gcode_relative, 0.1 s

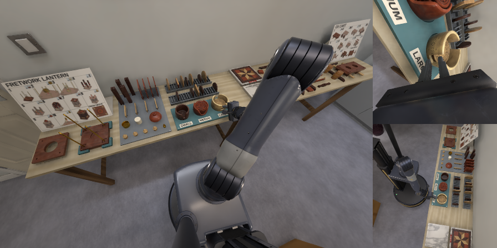R 470 -212 857, 76 10 -64, 63 8 77, 19. Base. Head -12 57. Camera 9 138 1486, 53 -11 -84, -20 -98 0

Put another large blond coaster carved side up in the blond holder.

G91 G1 X-1.4 Y-0.2 Z0.9
